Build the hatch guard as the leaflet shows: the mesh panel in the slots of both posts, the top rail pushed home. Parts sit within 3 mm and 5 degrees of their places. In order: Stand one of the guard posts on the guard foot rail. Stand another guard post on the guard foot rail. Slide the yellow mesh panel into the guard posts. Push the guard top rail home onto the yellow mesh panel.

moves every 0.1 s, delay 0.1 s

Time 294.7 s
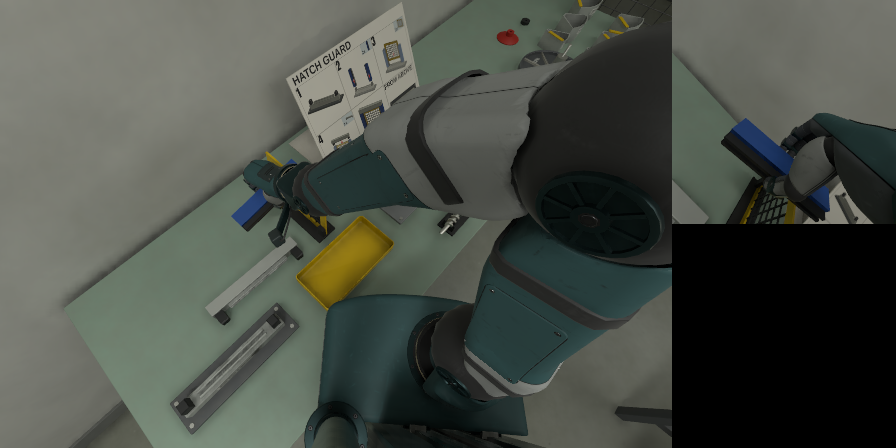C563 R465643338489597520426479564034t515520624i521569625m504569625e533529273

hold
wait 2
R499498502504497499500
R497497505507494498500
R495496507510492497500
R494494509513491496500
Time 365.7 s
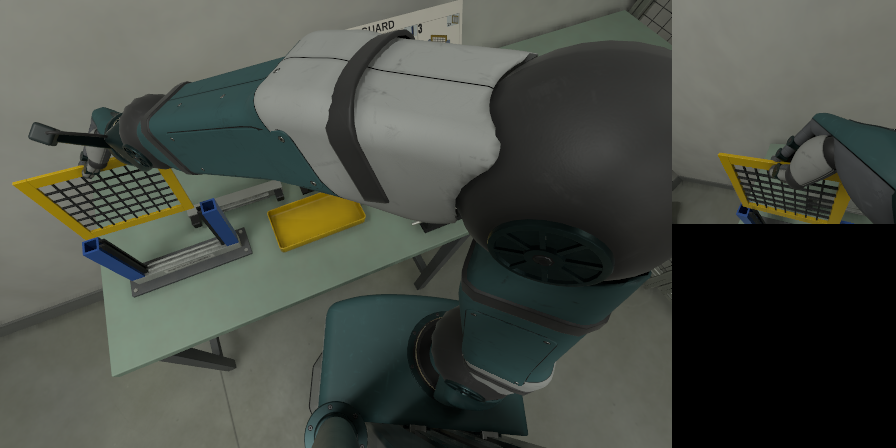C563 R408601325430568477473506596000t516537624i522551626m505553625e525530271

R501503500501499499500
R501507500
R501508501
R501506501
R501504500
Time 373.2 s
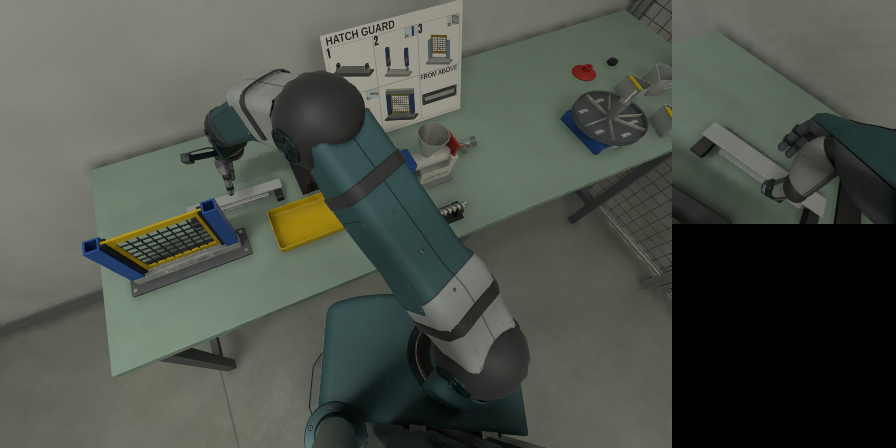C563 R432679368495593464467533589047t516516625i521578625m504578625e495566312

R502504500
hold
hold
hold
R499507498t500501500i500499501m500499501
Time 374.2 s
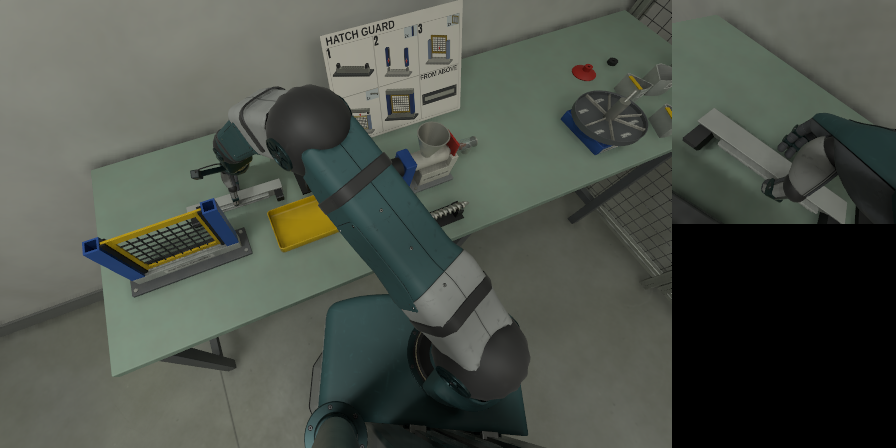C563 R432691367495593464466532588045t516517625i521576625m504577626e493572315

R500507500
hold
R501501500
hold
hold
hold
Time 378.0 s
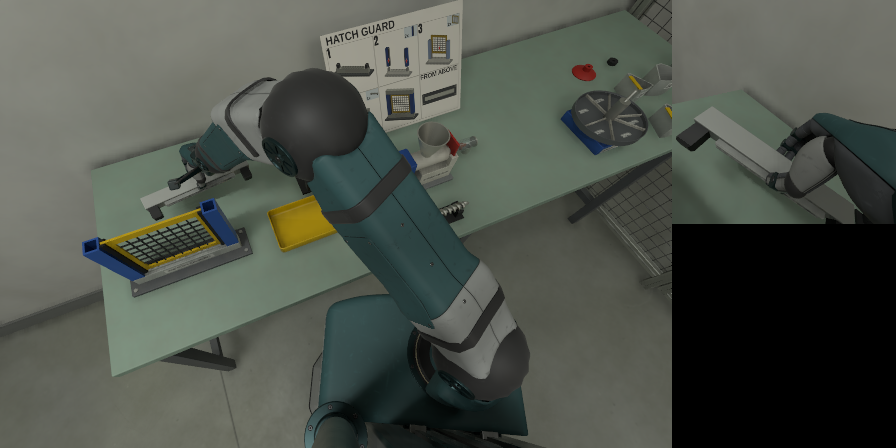C563 R414666363474596494446491584026t515526624i520566625m504567625e495558303

R484465485512493510500
R485465483513494511500
R487464482513494511500
R489464480512494511500
R491463480512494511500
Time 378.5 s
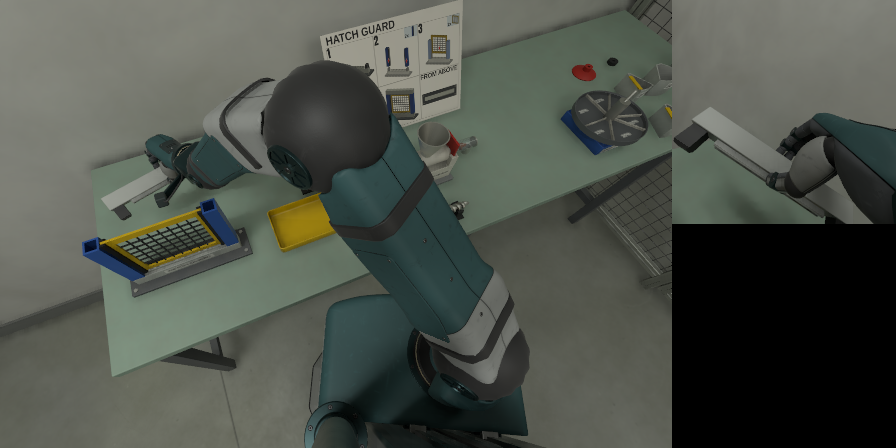C563 R405647356456589512441461571026t515526624i521566625m505567625e498550295

R492462479513495511500
R493461478513495512500
R496463477512495511500
R498467478510496510500
R499476483507497508500
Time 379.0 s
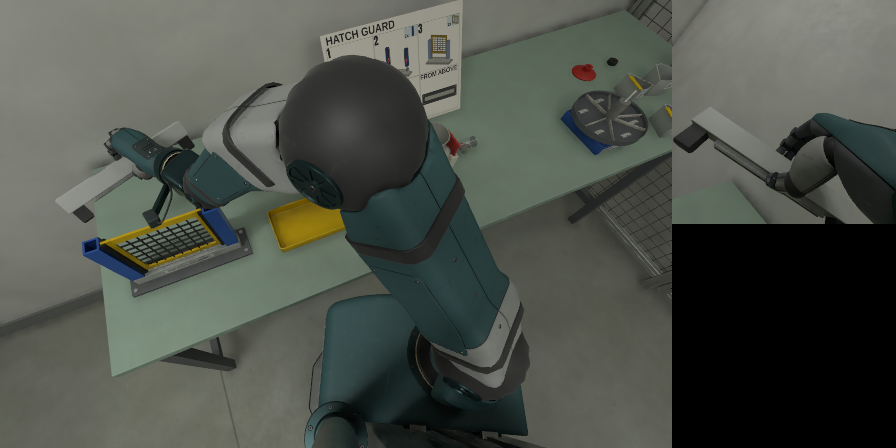C563 R401626345437573527446434552026t515526624i521565625m505567625e503543287

R499484488505498505500
R500492494503499503500
R500495497
R500498499
hold
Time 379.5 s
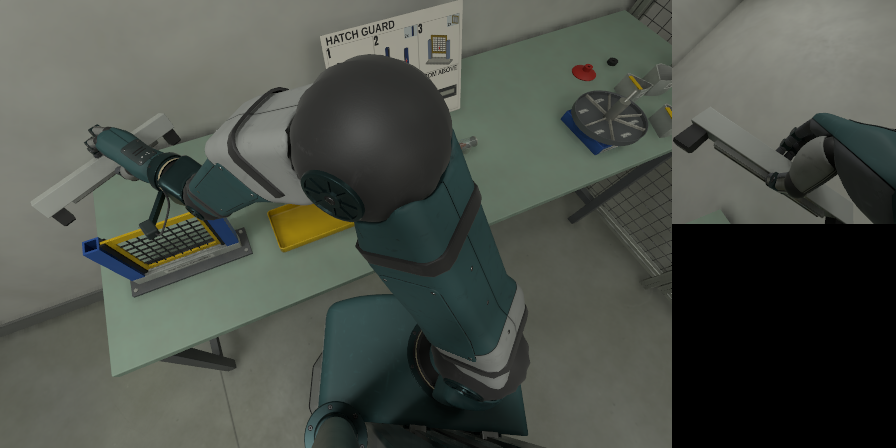C563 R400618340430564530450425544026t515526624i521565625m505567625e505541284

hold
B499500498
B494500491
B488500480
R502498499 B482500469
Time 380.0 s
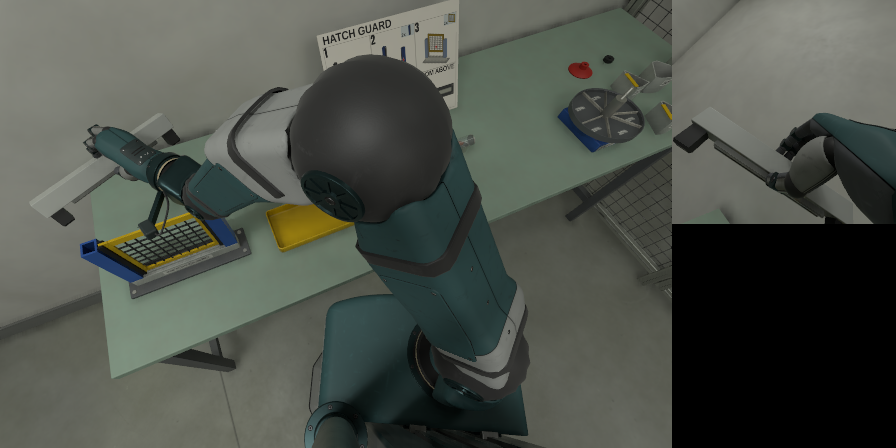C563 R400618340430564530450425544026t515526624i521565625m505567625e505541284

B476501459
R501499500t504530489i499484494 B471501450
R501499500 B466502442
B462502435
B459503430
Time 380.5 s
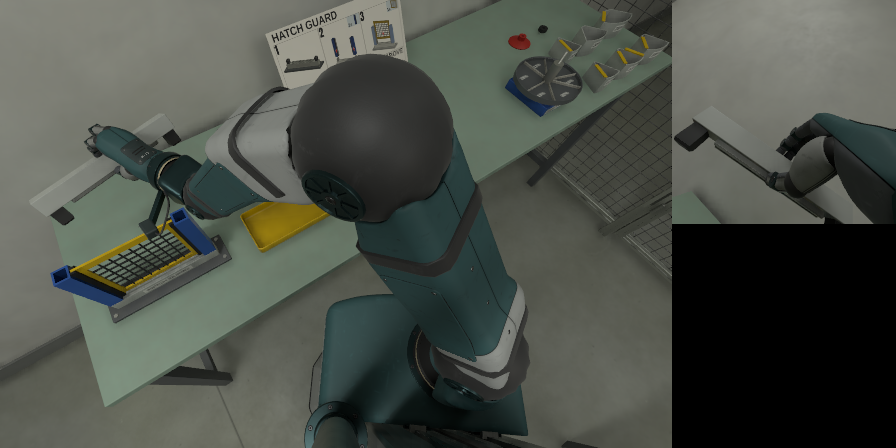C563 R401618340430564530451425544025t515526624i521566625m505567625e504541285

B456503426
B454503423
R501499500 B454503422
B453504421
B454504423
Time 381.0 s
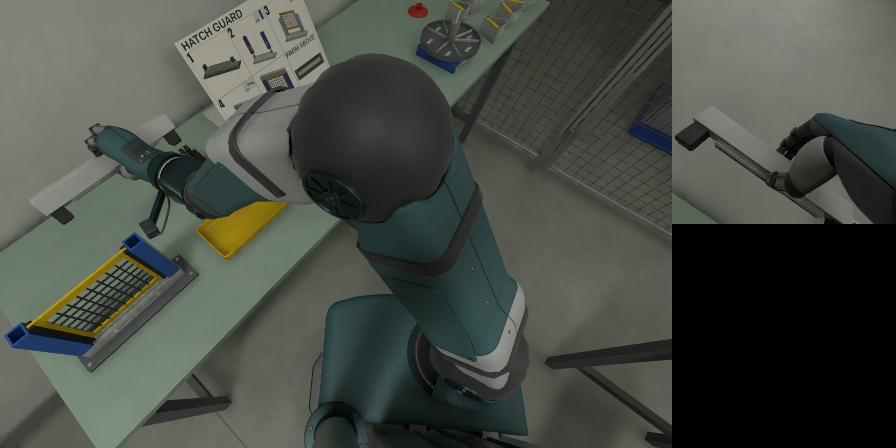C563 R401617341430564530451425544025t515526624i521566625m505567625e504541286

B456503427
B459503431
R500500500 B463503436
B466502443
R500499500 B471502453
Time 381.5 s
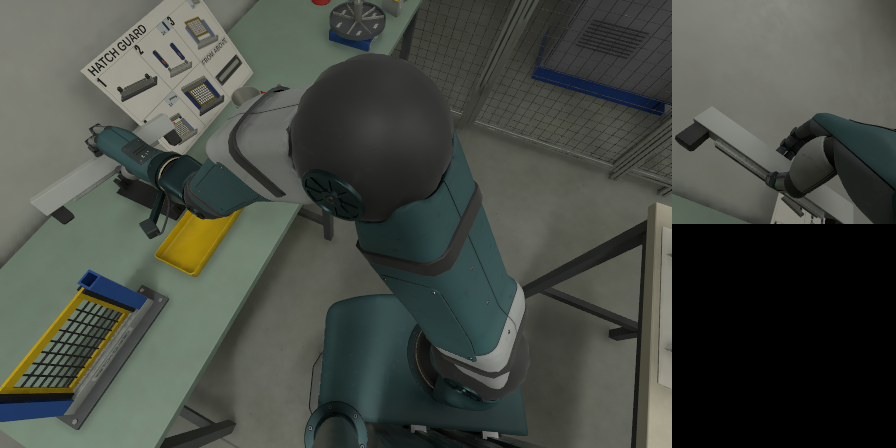C563 R401618341430564530451425544025t515526624i521566625m505567625e504541285

B476502460
R500499500 B482501470
B488501481
R500499499 B494501491
hold
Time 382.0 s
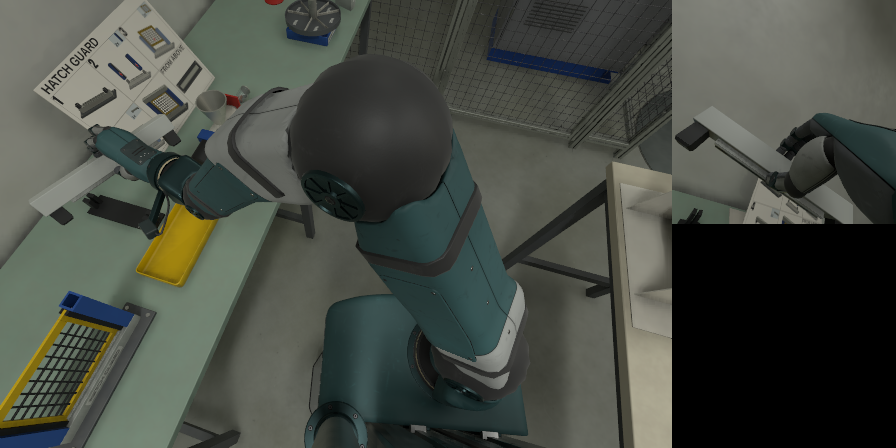C563 R400618340430564530451425544025t515526624i521566625m505567625e505541285

hold
hold
hold
hold
B499500502
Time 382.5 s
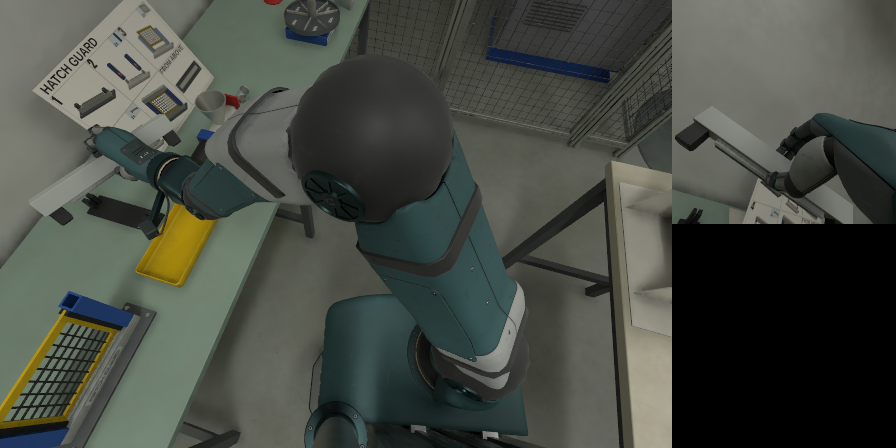C563 R400618340430564530451425544025t515526624i521566625m505567625e505541284

B492500513
B481499531
R500498496 B472499550
R499498495 B465498562
R500499498 B463497566
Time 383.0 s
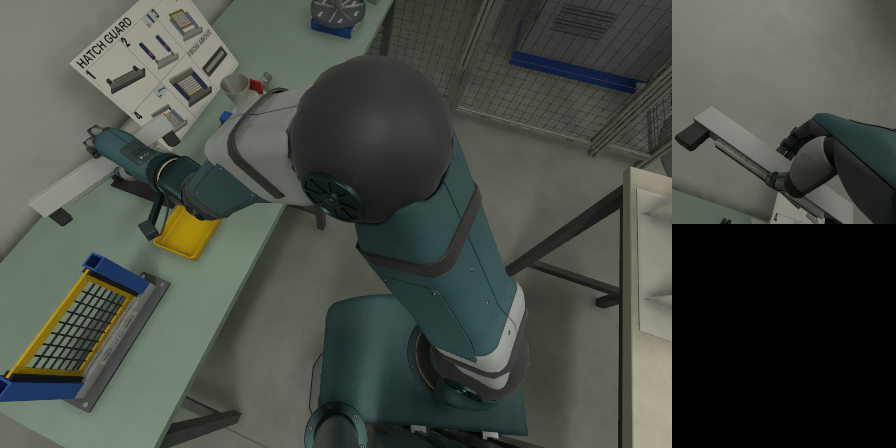C563 R400618340430564530450425544025t515526624i521566625m505567625e506541287

B465497562
B471498550
R502499502 B480499533
R502499503 B491499516
R502499503
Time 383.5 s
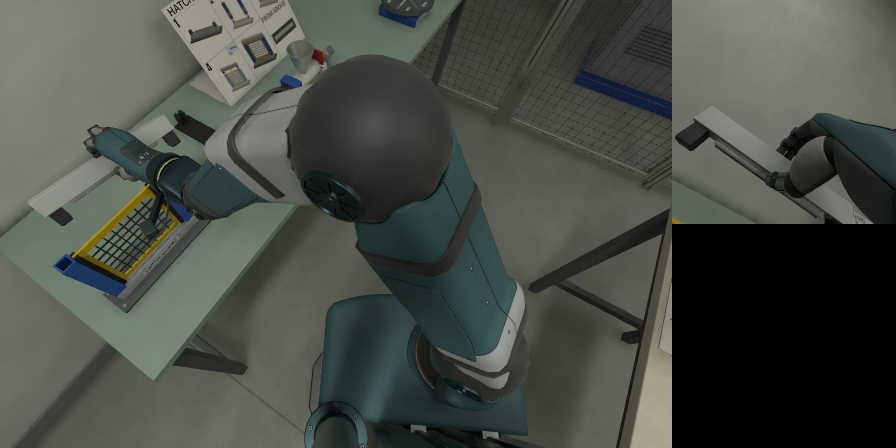C563 R400617340430564530450425544025t515526624i521566625m505567625e505541286

hold
hold
hold
hold
hold
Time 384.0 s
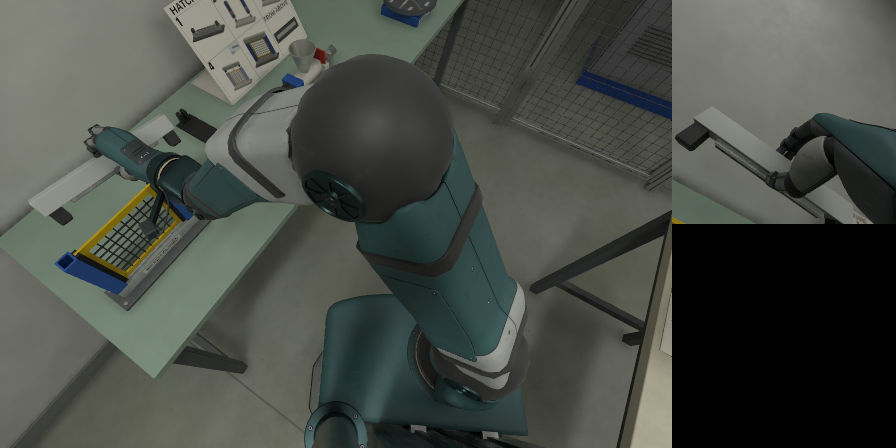C563 R400617340430564530451425544025t515526624i521566625m505567625e505541284

R496501497502499503500 B500500500
R491503494505498506500
R487506492508498509500
R486508490509497512500
R488510487510497513500i500484495m499489495
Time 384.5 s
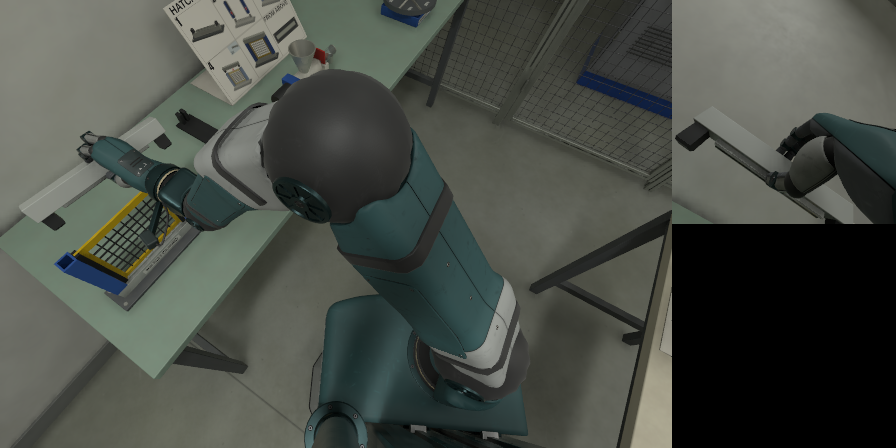C563 R396619338423554533458417536025t515526624i521566625m505567625e500544286

R491510484510497513500
R494511482510497513500
R496512482509498513500
R498516483508498512500
R500520485507498510500
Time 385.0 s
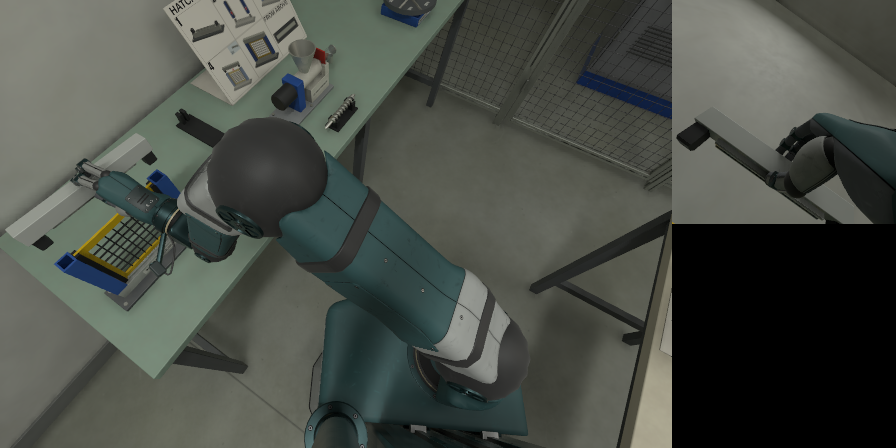C563 R391624329411528537477404518025t516526624i522566625m503566625e486558289

R501519491504499506500
R500515497
R500508499
R501502499
hold
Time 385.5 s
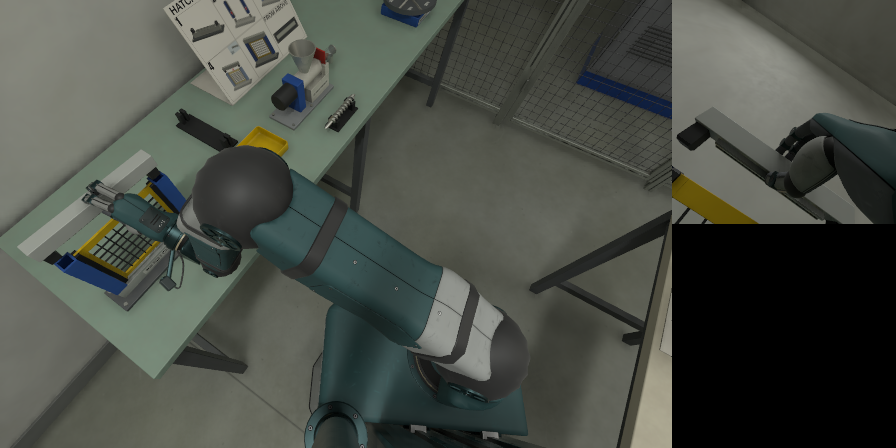C563 R391632326409520537484402513025t516526624i522566625m503566624e478569291

hold
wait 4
Rt501530489m501490496
hold
hold
B504500503
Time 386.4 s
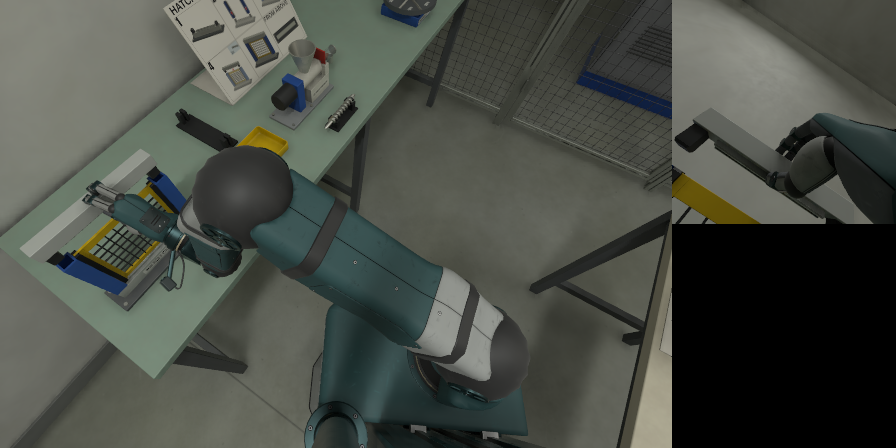C563 R391632326409520537484402513025t515526624i522566625m504567625e478569291

B513500509
R501499502 B521500515
B519500514
hold
hold
